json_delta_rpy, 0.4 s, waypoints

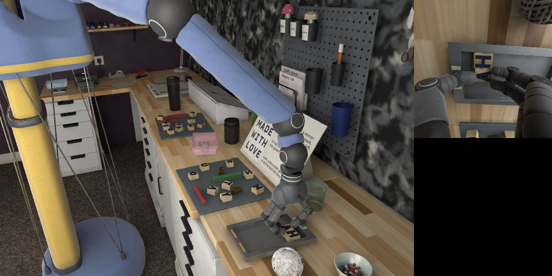R 541 -956 770, 0 0 -100, -99 15 1, 28, tips 0 -25 158, 15 26 160, -15 25 160. Base. Camera -36 -1573 1460, 41 82 -41, 89 -46 -4

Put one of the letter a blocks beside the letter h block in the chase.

{"arm": {"position": {"x": -0.3, "y": -0.5, "z": 0.2}, "rotation": {"roll": -0.1, "pitch": 0.0, "yaw": 0.0}, "grip": 0.23, "thumb": {"thumb_x": 0.0, "thumb_y": -4.1, "thumb_z": 0.0}, "index": {"index_x": 0.0, "index_y": 2.8, "index_z": -0.2}, "middle": {"middle_x": 0.0, "middle_y": 4.1, "middle_z": -0.1}}}
